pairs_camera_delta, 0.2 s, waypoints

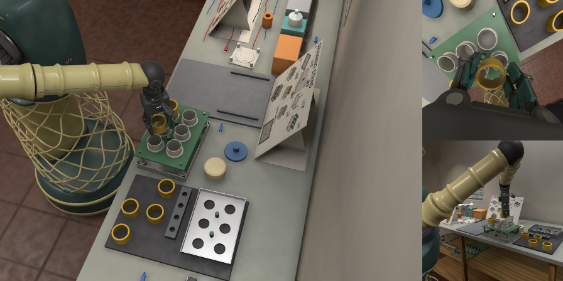R -174 -56 1447, 1 58 81, -91 35 -24, 56. Camera 1354, -1 -58 -82

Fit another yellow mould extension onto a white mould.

position x=+6 y=-23 z=+36 rotation rx=+0.4 ry=+0.0 rz=-0.1 grip=-10
